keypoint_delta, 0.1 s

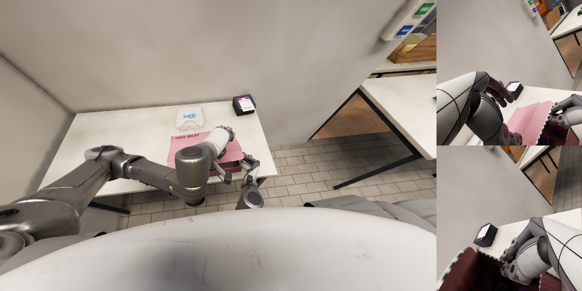R 105 607 317, -51 21 84, 85 25 46, 0, tips 16 38 134, 25 52 135, 7 56 135, -11 55 130. L 27 476 280, 14 95 28, -41 31 -86, 57, tips 13 -14 134, 25 -87 135, 7 -88 135, -12 -88 131. Base. Camera 724, 0 86 52, 100 0 0

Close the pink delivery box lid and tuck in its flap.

R500500500503502502495500498t499513496i500498499m499494497r500500500 L501505498497502494502501502t500500500i500500500m500500500r500500500 B500500500
